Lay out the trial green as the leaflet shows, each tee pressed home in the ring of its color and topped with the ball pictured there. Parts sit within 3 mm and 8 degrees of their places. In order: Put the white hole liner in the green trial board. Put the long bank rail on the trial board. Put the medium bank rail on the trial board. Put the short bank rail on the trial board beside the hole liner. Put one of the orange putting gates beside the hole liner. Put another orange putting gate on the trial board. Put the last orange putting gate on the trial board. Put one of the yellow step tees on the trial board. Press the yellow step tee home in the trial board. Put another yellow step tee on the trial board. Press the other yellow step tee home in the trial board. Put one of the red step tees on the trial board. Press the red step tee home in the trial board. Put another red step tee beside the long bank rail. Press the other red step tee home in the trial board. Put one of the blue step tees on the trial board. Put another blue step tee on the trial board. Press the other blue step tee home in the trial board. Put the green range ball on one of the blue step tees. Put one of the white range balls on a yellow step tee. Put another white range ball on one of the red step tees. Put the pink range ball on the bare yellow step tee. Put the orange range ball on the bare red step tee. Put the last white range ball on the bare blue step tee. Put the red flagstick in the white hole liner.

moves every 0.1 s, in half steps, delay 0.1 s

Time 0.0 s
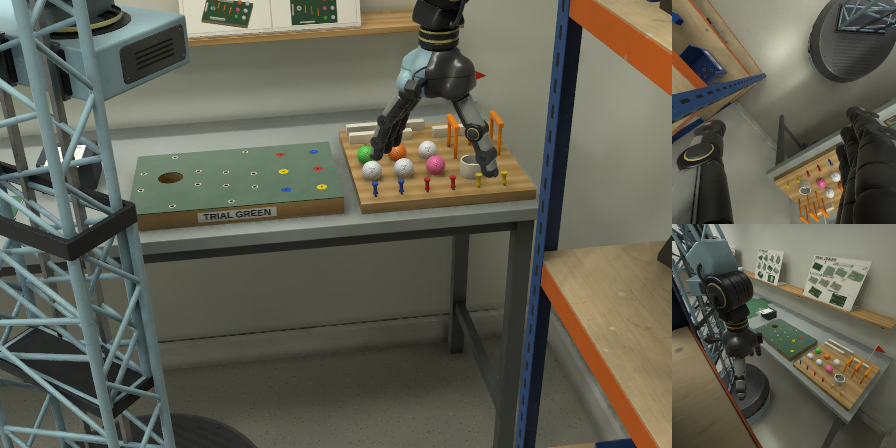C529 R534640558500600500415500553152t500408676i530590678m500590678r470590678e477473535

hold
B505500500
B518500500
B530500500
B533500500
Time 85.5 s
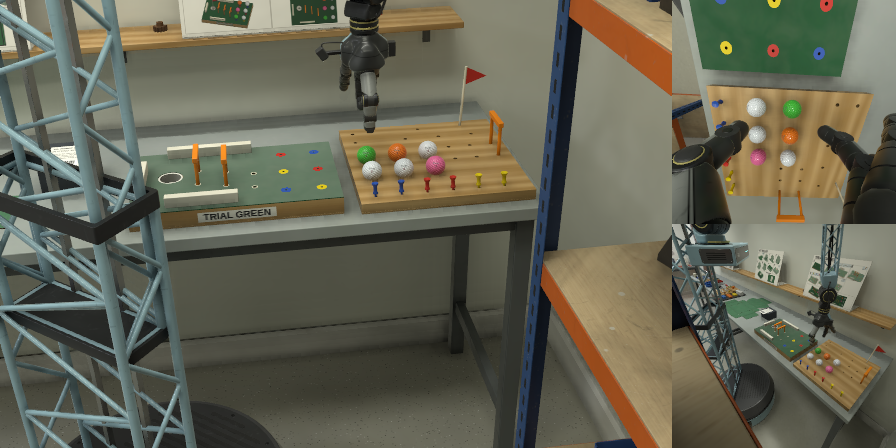C529 R513671679500600501488499599094t500440676i530624657m500557678r470622659e496488660

R609494527e531526471
R609494527e527530477
R609494529e529538477
R611494527500500498500e529540475
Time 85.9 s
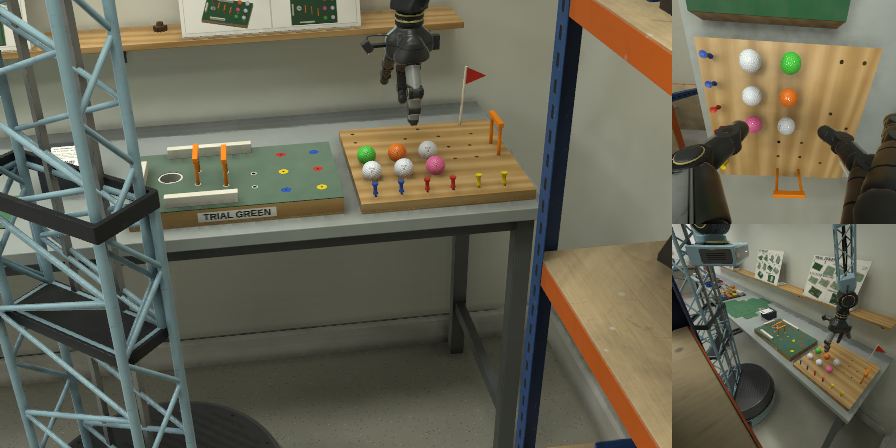C529 R538669685499600500488500599094t500440676i530625657m500557678r470622659e505496651

R613494527
R611496525
R609500525
R609506525
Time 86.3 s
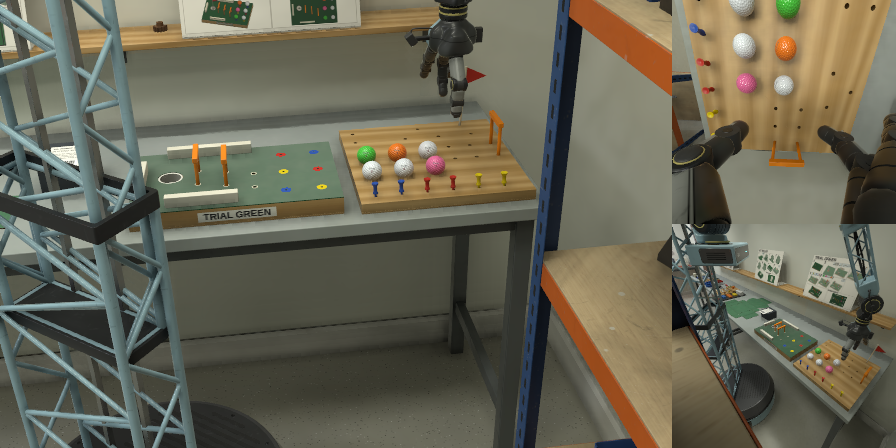C529 R559668690500600500488500599094t500440676i530625657m500557678r470622659e509504648

R605510525500500498500
R585522520
R560532516
R530534509
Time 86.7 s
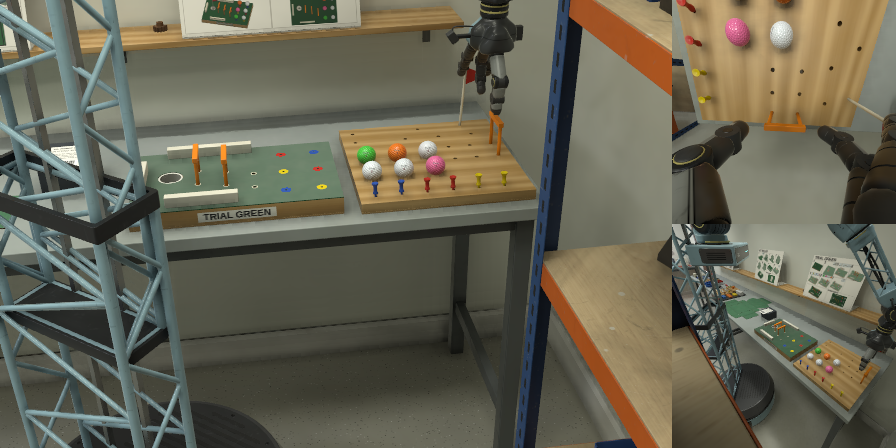C529 R580670695499600499488501599094t500440676i530625657m500557678r470622659e513522645

R510526504
R500514502
R498506500
hold
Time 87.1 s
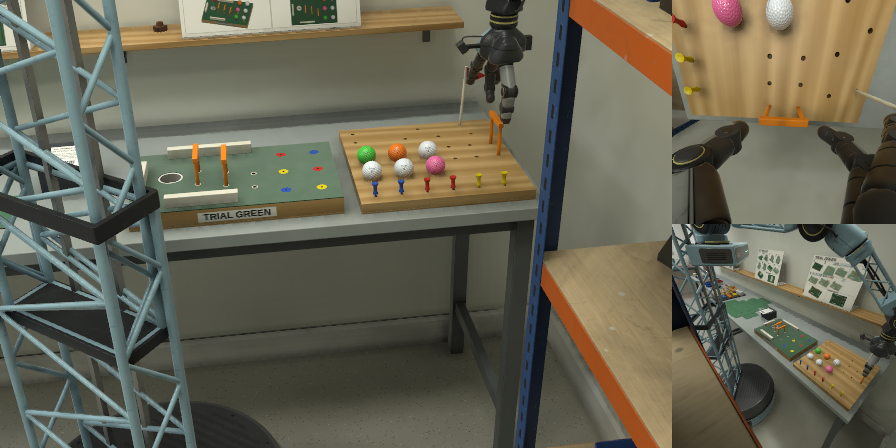C529 R584676696500600499488501599094t500440676i530625657m500557678r470622659e513532645

R500500500
hold
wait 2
R500506500
R498514500
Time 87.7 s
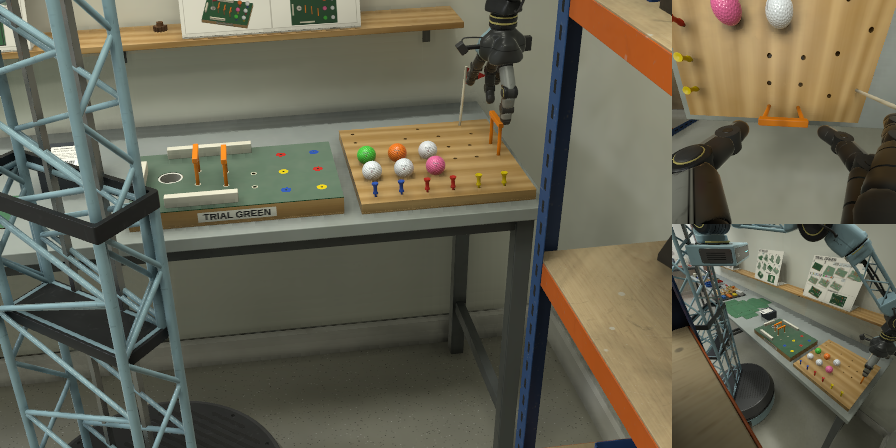C529 R584676696500600500488500599094t500440676i530625657m500557678r470622659e513532645

R498524502
R500526502t500501500m500498500r500502498
R498524500t500505500m500494500
R500518500t500508500m500491500
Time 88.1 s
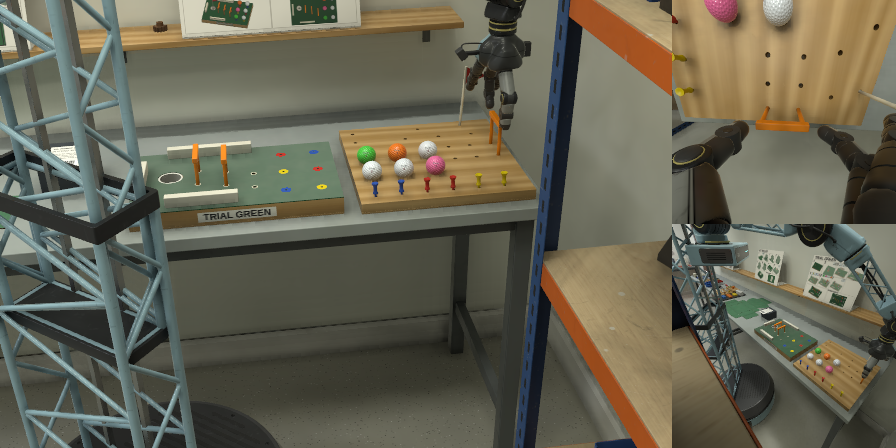C529 R584681697500600499488501599093t500440676i530625657m500556678r470622660e512538646

Rt500511500m500489500r500503497
Rt500509500m500489500
Rt500510500m500495500
Rt500502500m500496500
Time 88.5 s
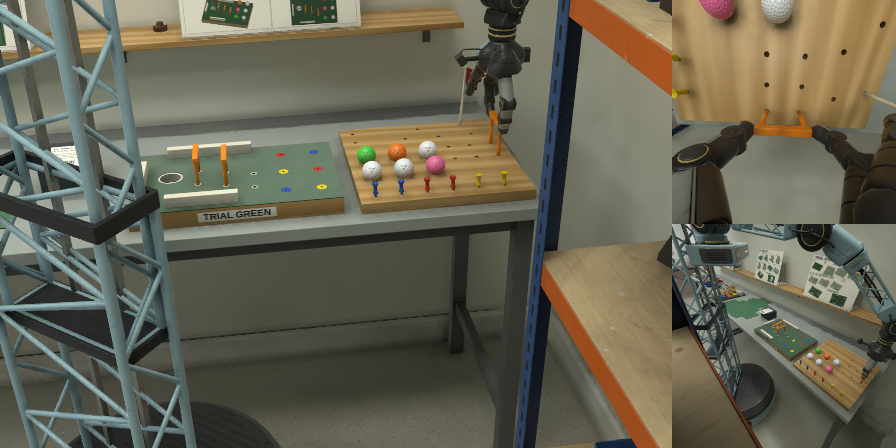C529 R584683697500600500488500599074t500449676i530625657m500547678r470621661e512539646

Rt500507499i500495505m500487498r500501499
Rt500512498i500493506m500477496r500497502
Rt500514498i500493506m500476495r500493505
Rt500516498i500490508m500475495r500493505
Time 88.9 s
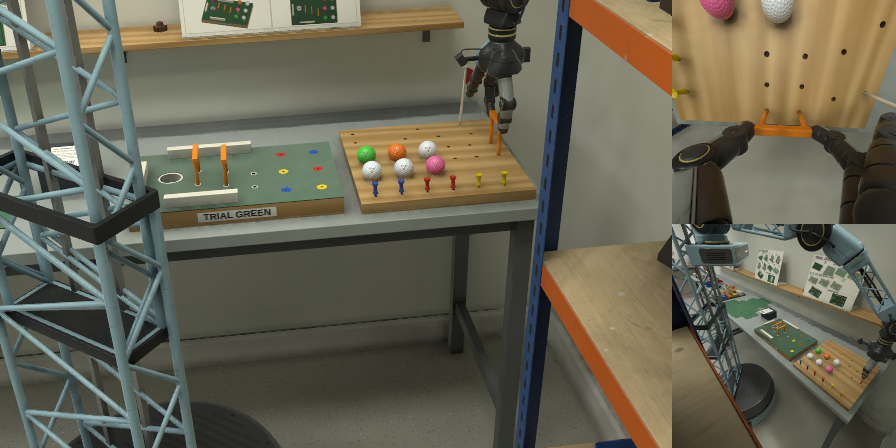C529 R584683697500600500488500599072t500450676i530619662m500545678r470616664e512539646

Ri500493505r500496503
hold
R500498500i500497502r500501499
R500488500
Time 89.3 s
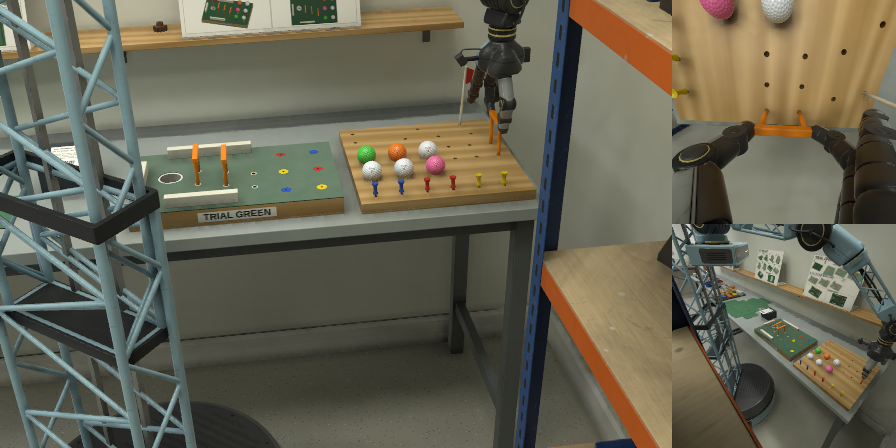C529 R584683697500600500488500599072t500450676i530607671m500545678r470608671e512539646

R500476500
R498458500
R494446498
R472438491
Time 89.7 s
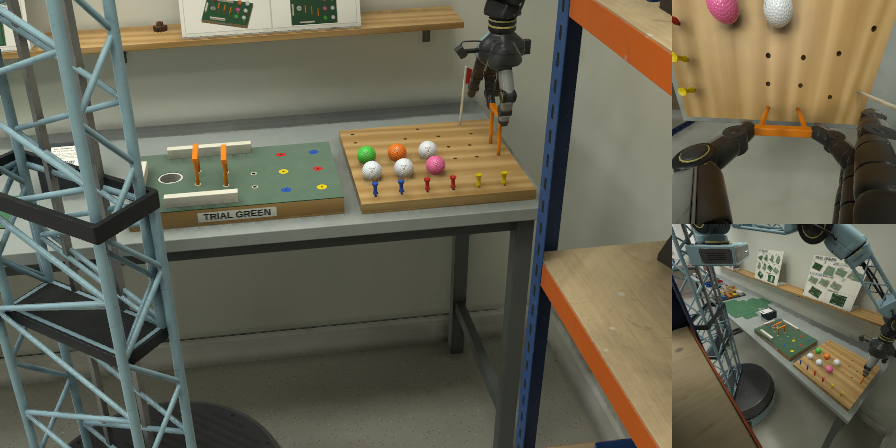C529 R584677697501600500488500599072t500450676i530606672m500545678r470603673e512534646

R448438485
R425446480
R409460473
R397476469
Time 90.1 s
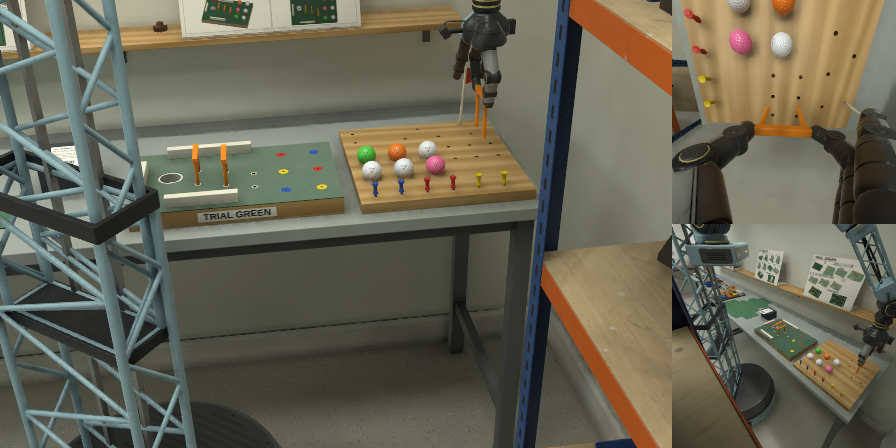C529 R570664692501600500488500599072t500450676i530606672m500545678r470603673e511507646

R395486469
R393494471
R393498471
R393500469
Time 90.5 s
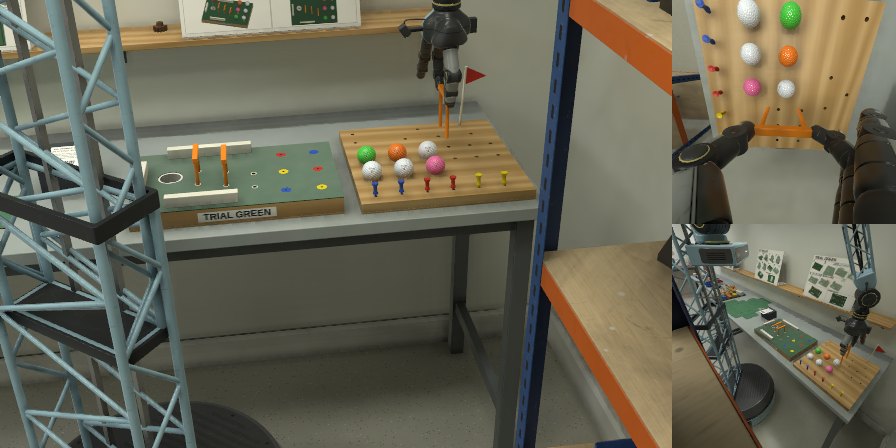C529 R548663686501600500488500599072t500450676i530606672m500545678r470603673e505492649

R395500471
R393500471
R393500471
R393500469
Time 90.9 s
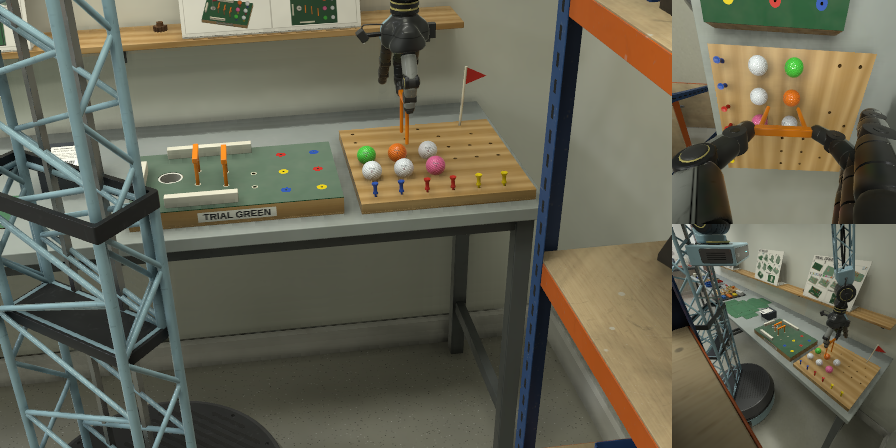C529 R525663680501600500488500599072t500450676i530606672m500545678r470603673e498484654

R391500469
R391500471500500500500
R391498471
R391498469
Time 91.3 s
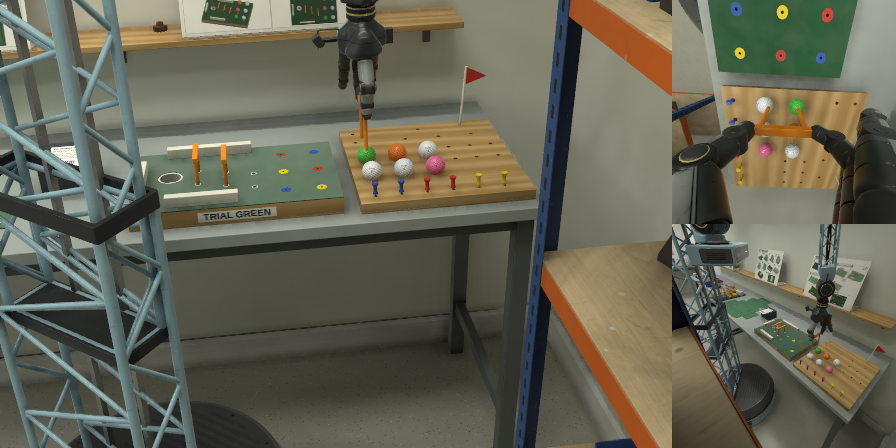C529 R503663673501600501488500599072t500450676i530606672m500545678r470603673e490479661

R391498469
R391500469
R393502471
R393504471
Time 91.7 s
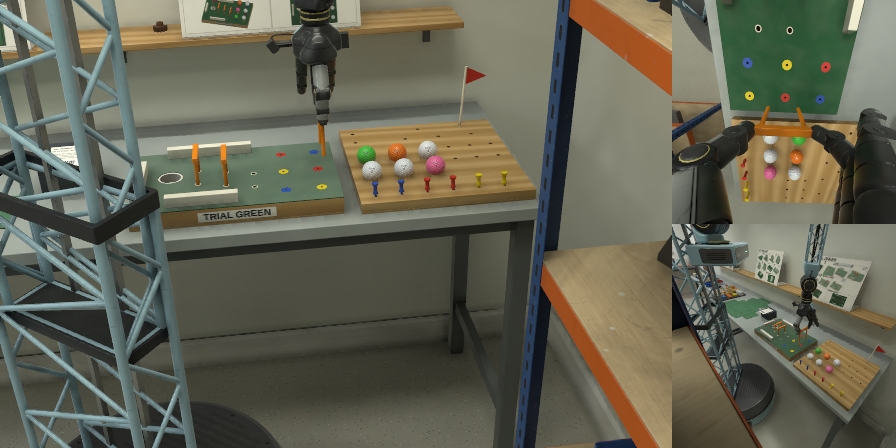C529 R483662668501600501488500599072t500450676i530606672m500545678r470603673e483477668

R391504469
R393508467e459520543
R397512469e459530543
R415524476
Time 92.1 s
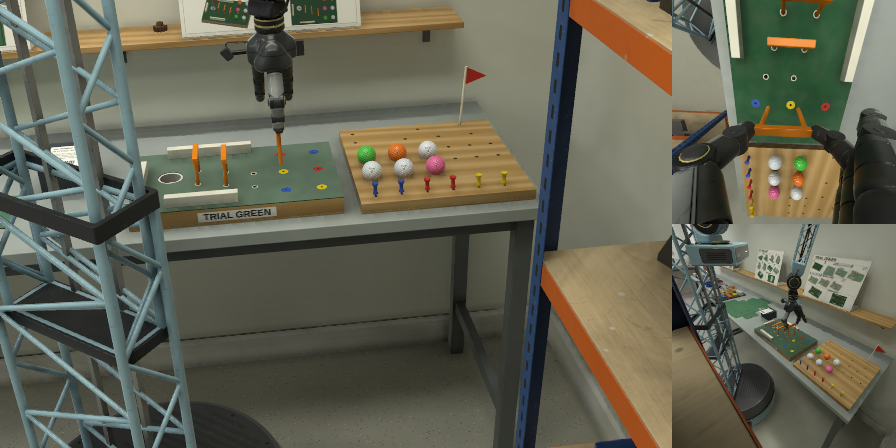C529 R458664661501600500488500599072t500450676i530606672m500545678r470603673e470481680

R436532482
R464534489
R486530496
R498518498
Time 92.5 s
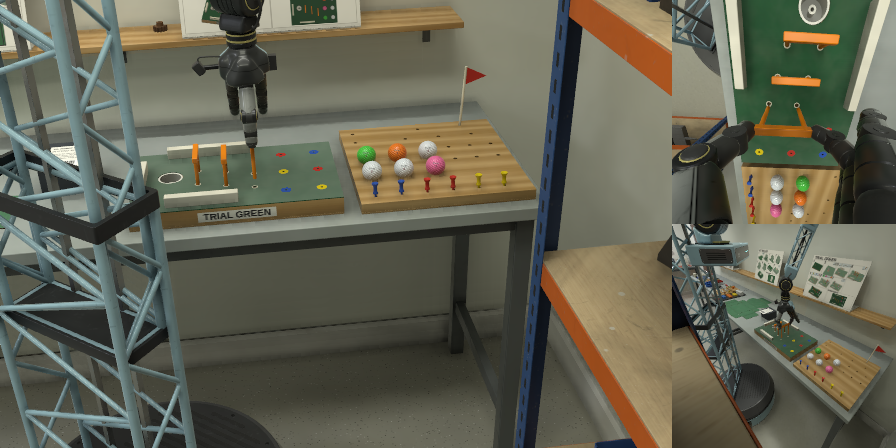C529 R449670658501600500488500599072t500450676i530606672m500545678r470603673e466489686

R500506500
R500500500
hold
hold
hold
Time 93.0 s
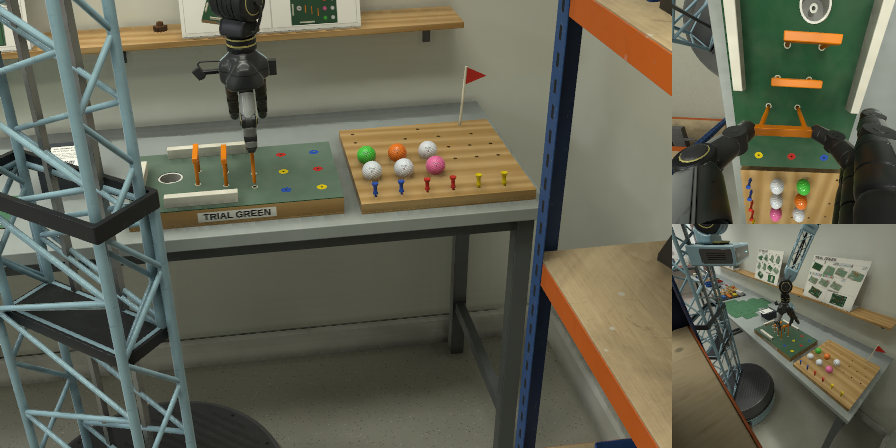C529 R449672658501600500488500599072t500450676i530606672m500545678r470603673e467492686

hold
R500500500
hold
R502504500
R500508500
R500510500
R500512500
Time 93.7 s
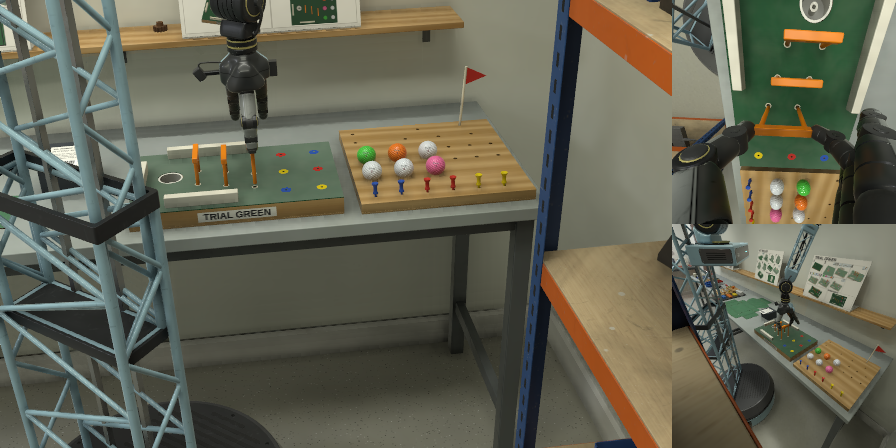C529 R449673658501600500488500599072t500450676i530606672m500545678r470603673e467493687

R500512500
R500512500
R500512500
R500512500
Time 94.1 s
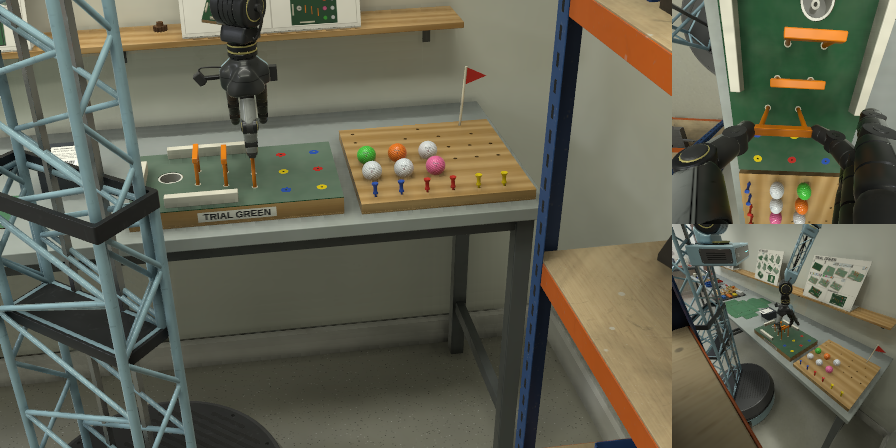C529 R449675658501600500488500599072t500450676i530606672m500545678r470603673e467496687

R500512500
R500510500
R500510500
R500512500
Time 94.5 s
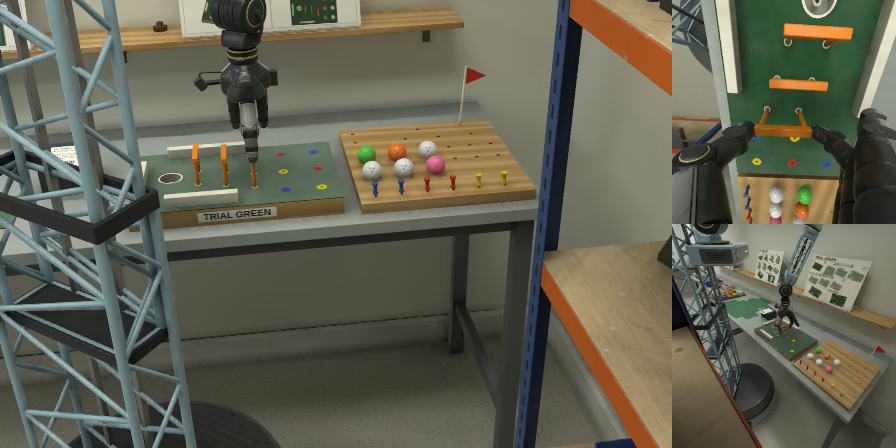C529 R449678658501600500488500599072t500450676i530606672m500545678r470603673e468498688

R502512500
R500512500
R500512500
R498512500
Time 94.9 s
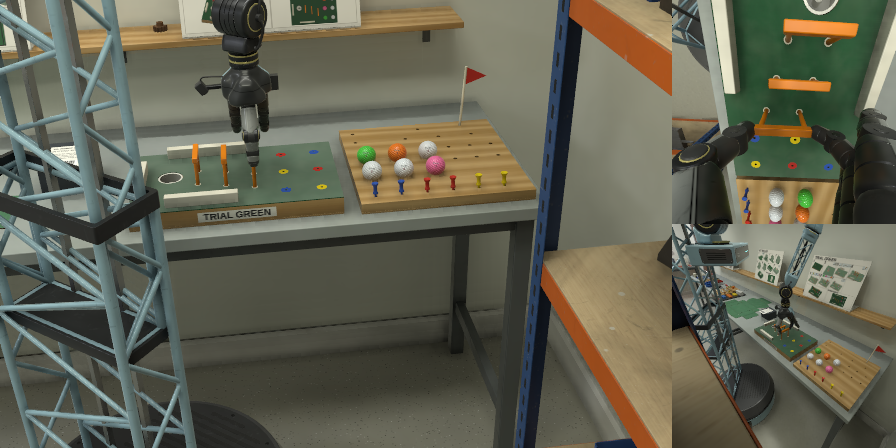C529 R449680658501600500488500599072t500450676i530606672m500545678r470603673e468501688

R500512500
R500512500
R500510500
hold
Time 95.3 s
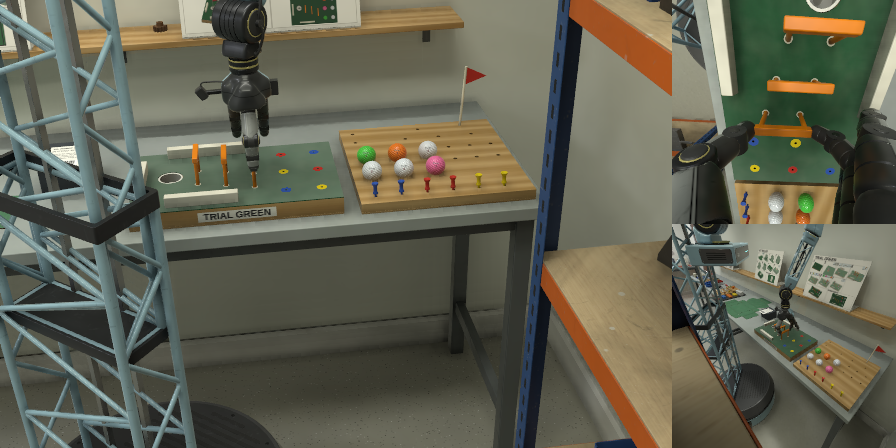C529 R449683658501600500488500599072t500450676i530606672m500545678r470603673e468504689

hold
R500500500t500510499i500501499m500485498r500503498
Rt500502500i500501500m500497500r500501500
Rt500499500i500501500m500501500
hold
